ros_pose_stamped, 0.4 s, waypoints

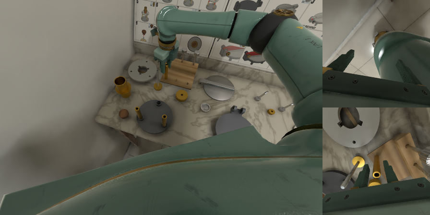R 538 -149 905, 0 0 -100, 59 -81 0, 36. L 119 235 468, 0 0 -100, 0 -100 0, 110. Base. Head -15 64. Camera 127 -16 1351, 42 -11 -90, -26 -97 0
right_pose: {position: {x: 0.5382, y: -0.1487, z: 0.9052}, orientation: {x: -0.950, y: -0.311, z: 0.001, w: 0.001}}
right_gripper: {position: 0.0365}
left_pose: {position: {x: 0.1185, y: 0.2346, z: 0.4682}, orientation: {x: 1.000, y: 0.000, z: -0.001, w: 0.000}}
left_gripper: {position: 0.1100}
base: {forward: 0.0000, left: 0.0000, turn_left: 0.000}
head: {pan: -0.261, tilt: 1.116}

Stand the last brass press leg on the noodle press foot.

right_pose: {position: {x: 0.5384, y: -0.1486, z: 0.8994}, orientation: {x: -0.950, y: -0.311, z: 0.000, w: 0.001}}
left_pose: {position: {x: 0.1185, y: 0.2347, z: 0.4682}, orientation: {x: 1.000, y: 0.000, z: -0.001, w: 0.000}}
base: {forward: 0.0002, left: 0.0000, turn_left: 0.000}
head: {pan: -0.261, tilt: 1.114}
